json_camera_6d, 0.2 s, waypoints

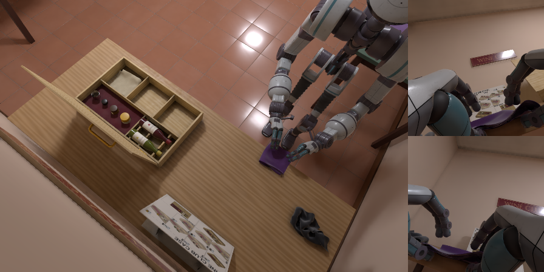R 400 57 1496, -17 99 2, -21 -1 -98, 29, tips 22 33 153, 30 81 155, 6 84 154. L 475 115 1474, -85 50 17, 21 1 98, 36, tips 21 -30 153, 30 -86 154, 6 -86 155. Base. Camera 2197, 8 -40 -91
{"right": {"position": [0.400, 0.057, 1.496], "rotation": [0.963, 0.170, -0.209, -0.210, -0.014, -0.978], "gripper": 0.029, "thumb": [0.022, 0.033, 0.153], "index": [0.030, 0.081, 0.155], "middle": [0.006, 0.084, 0.154]}, "left": {"position": [0.475, 0.115, 1.474], "rotation": [-0.486, -0.866, 0.114, 0.206, 0.013, 0.979], "gripper": 0.036, "thumb": [0.021, -0.030, 0.153], "index": [0.030, -0.086, 0.154], "middle": [0.006, -0.086, 0.155]}, "base": [0.000, 0.000, 0.000]}

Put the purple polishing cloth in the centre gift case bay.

{"right": {"position": [0.400, 0.057, 1.501], "rotation": [0.962, 0.177, -0.209, -0.210, -0.013, -0.978], "gripper": 0.016, "thumb": [0.022, 0.039, 0.153], "index": [0.030, 0.074, 0.155], "middle": [0.006, 0.075, 0.154]}, "left": {"position": [0.476, 0.115, 1.475], "rotation": [-0.487, -0.865, 0.117, 0.209, 0.014, 0.978], "gripper": 0.032, "thumb": [0.021, -0.032, 0.153], "index": [0.030, -0.085, 0.154], "middle": [0.006, -0.083, 0.155]}, "base": [0.000, 0.000, 0.001]}
